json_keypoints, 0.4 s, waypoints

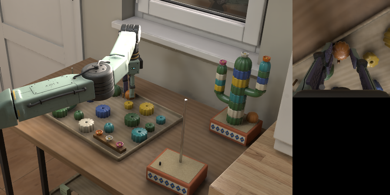R 881 14 40, 0 0 -100, -55 -84 0, 38. Base. Camera -208 -955 860, 67 54 -50, 64 -77 3
{"arm": {"points": [881.3, 14.5, 160.0, 897.1, 38.7, 39.9, 865.3, -10.1, 40.0]}, "base": [0.0, 0.0, 0.000]}

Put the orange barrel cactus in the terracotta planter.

{"arm": {"points": [864.6, -12.6, 190.0, 877.9, 8.3, 70.0, 851.4, -33.5, 70.0]}}
